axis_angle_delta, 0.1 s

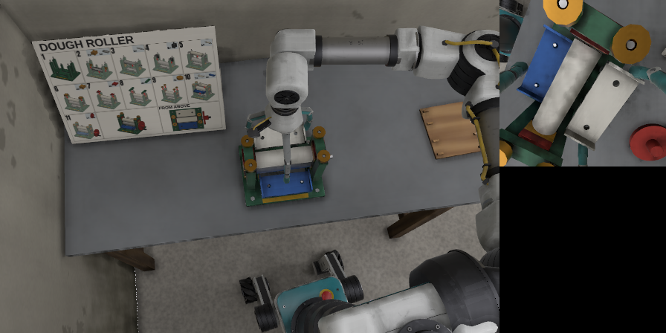R 460 17 120, -6 -1 -100, 98 -18 -6, 152, tips 0 -91 199, 68 38 199, -67 39 199. Base. Camera 93 207 1179, 30 -9 -95, -29 -96 0

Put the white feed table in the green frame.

position: -0.7 0.1 -0.2; rotation: -0.16 0.96 -0.22 1.7; gripper: 13.6; thumb: 0.0 0.0 0.0; index: -2.4 -0.3 0.2; middle: 2.4 -0.4 0.2
base: 0.0 0.0 0.0
